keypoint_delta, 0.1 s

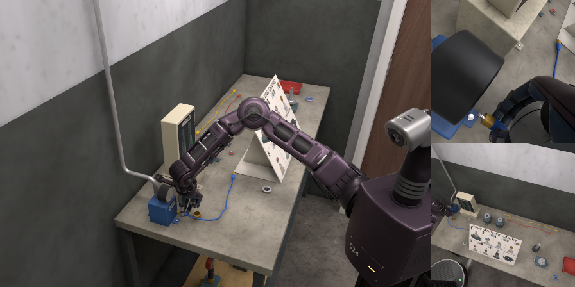R -99 827 864, -19 95 -26, 38 31 87, 8, tips 11 29 104, 19 49 105, 5 50 104, -8 36 47, -18 35 43. Base. Camera 878, 0 54 84, 100 -1 0

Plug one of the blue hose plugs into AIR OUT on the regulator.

R499499499496502509491497494t504523490i498488495m499488494r500500500l500500500
